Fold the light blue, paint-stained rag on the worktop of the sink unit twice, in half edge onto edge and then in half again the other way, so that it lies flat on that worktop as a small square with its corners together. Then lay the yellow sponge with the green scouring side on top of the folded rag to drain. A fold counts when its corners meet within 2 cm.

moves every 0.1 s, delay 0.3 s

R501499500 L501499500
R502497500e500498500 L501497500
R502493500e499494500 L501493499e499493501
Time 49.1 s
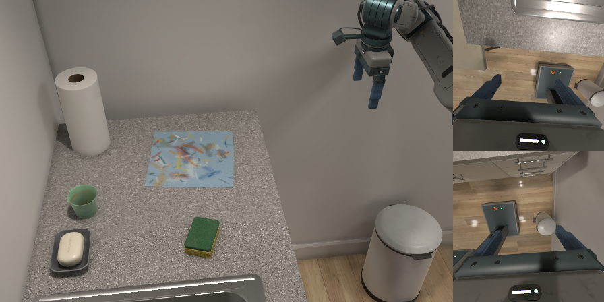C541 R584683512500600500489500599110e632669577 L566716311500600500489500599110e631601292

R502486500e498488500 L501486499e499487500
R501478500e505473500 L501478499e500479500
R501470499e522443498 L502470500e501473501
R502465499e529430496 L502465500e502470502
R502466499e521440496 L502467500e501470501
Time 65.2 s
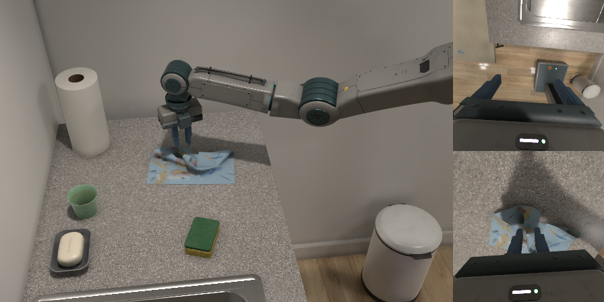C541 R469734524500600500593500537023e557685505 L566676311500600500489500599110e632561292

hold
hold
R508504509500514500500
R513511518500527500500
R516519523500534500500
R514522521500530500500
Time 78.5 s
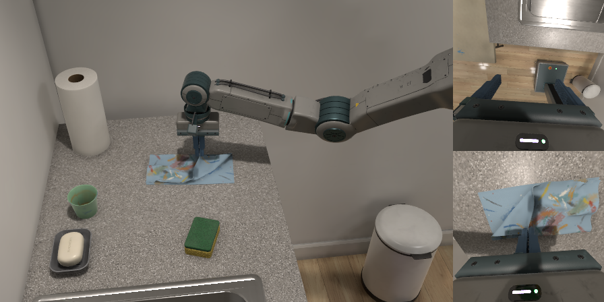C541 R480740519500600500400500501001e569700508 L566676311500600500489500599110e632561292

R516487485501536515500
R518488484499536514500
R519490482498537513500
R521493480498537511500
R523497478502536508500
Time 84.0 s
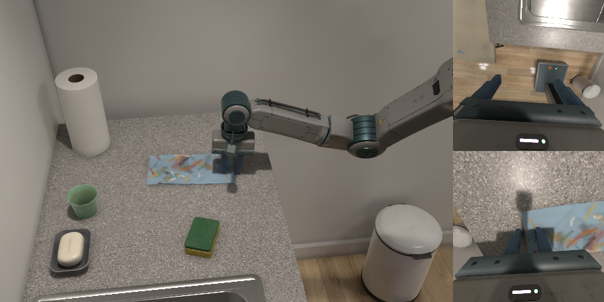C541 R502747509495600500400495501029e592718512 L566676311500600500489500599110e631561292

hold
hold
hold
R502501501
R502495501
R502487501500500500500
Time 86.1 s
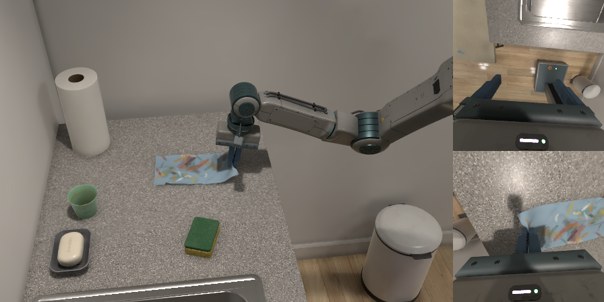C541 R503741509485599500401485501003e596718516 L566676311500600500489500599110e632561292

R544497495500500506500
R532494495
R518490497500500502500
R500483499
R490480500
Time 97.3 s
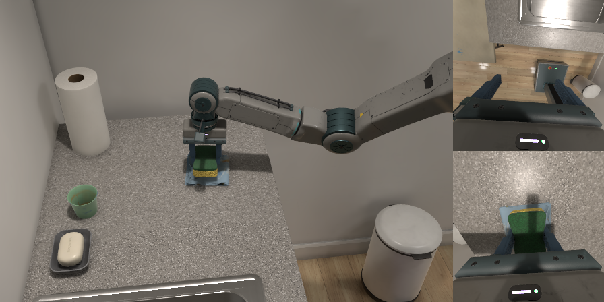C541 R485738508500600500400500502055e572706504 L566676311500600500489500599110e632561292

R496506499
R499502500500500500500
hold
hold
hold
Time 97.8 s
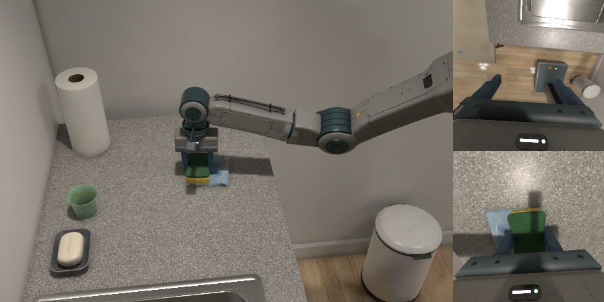C541 R480743507500600500400500501055e569704500 L566676311500600500489500599110e632561292

R501499500500500500528
hold
hold
hold
hold
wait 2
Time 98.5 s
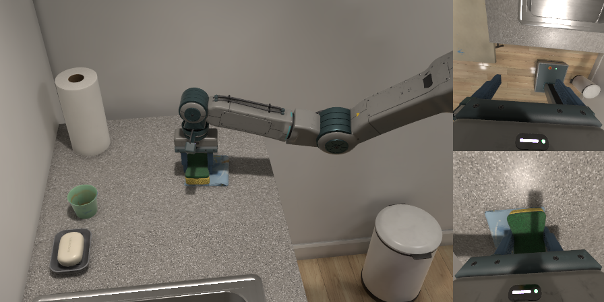C541 R480744507500600500400500501061e569703500 L566676311500600500489500599110e632561292

hold
R501491501
R501479501
R501466501500500501527
R501460500
R502459500501500503500
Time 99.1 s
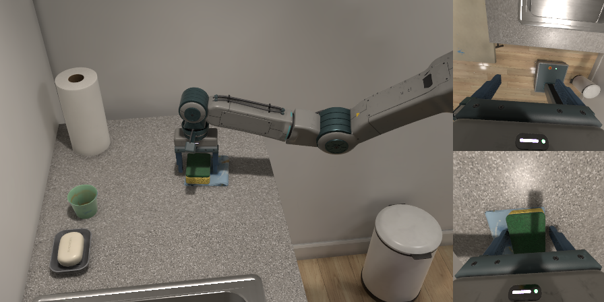C541 R480743507500600500400500501083e569703500 L566676311500600500489500599110e632561292

R504460499501500506500
R506462499502500511500
R508464499503500515500
R508466499504500519500
R509469499504500521500
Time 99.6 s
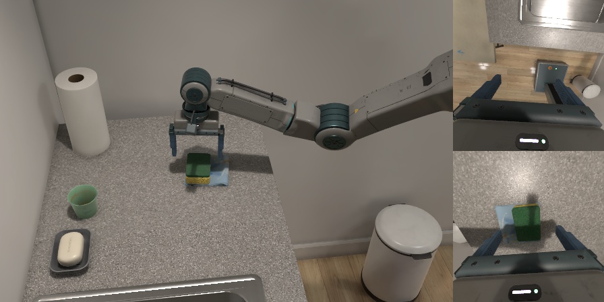C541 R480728507496600501400496501110e568702502 L566676311500600500489500599110e632561292

R509472498504500521500
R510475498504500521500
R508480499504500517500
R506488499502500511500
hold
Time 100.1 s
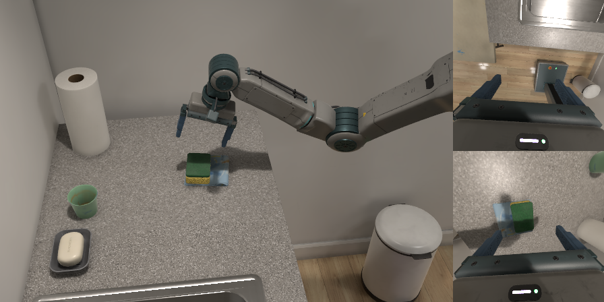C541 R483715506469595506405469500110e576708507 L566676311500600500489500599110e632561292

hold
hold
hold
hold
hold
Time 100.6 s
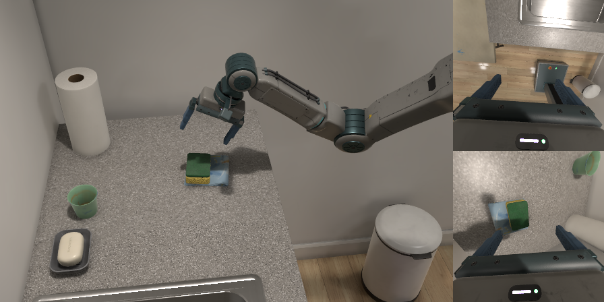C541 R485711506458590508410457500110e583712511 L566676311500600500489500599110e632561292

hold
hold
hold
hold
hold
hold
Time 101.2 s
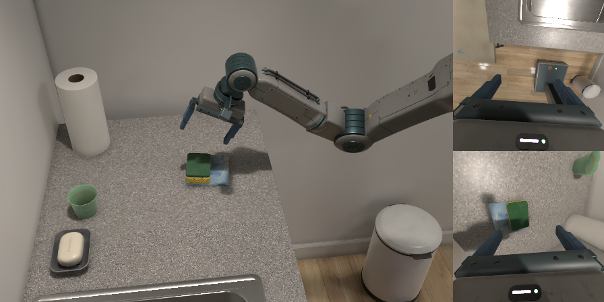C541 R485711506458590508409458500110e583712511 L566676311500600500489500599110e632561292

hold
hold
hold
hold
hold
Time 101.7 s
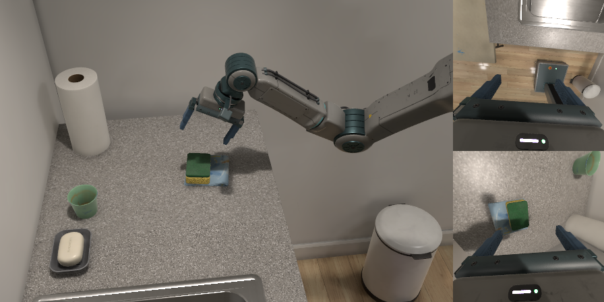C541 R484711506458590508409458500110e583712511 L566676311500600500489500599110e632561292

done
